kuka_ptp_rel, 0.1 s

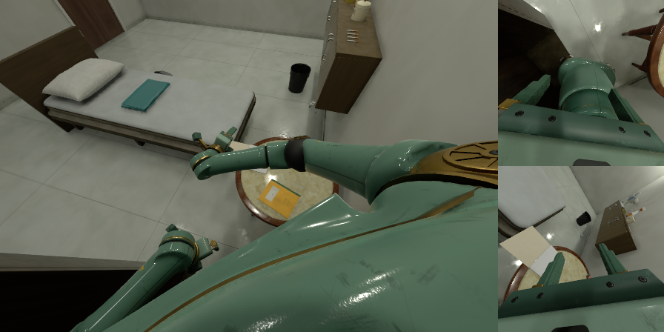R joints 53 12 -81 74 30 -130 -93, 570 -190 846, 64 -68 -35, -3 -49 87, 65. L joints 18 28 -67 117 60 -115 108, 240 92 722, -1 0 -100, 0 -100 0, 110. Torso joints 337. Camera 132 -41 1359, 46 -25 -85, -48 -88 0

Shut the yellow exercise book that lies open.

R: PTP_REL {A1 -0.15, A2 0.07, A3 0.71, A4 0.62, A5 -0.50, A6 -0.49, A7 -0.23}
L: PTP_REL {A1 -0.17, A2 0.00, A3 0.35, A4 0.43, A5 -0.19, A6 -0.45, A7 0.05}
SET_torso({t1 -9.1})
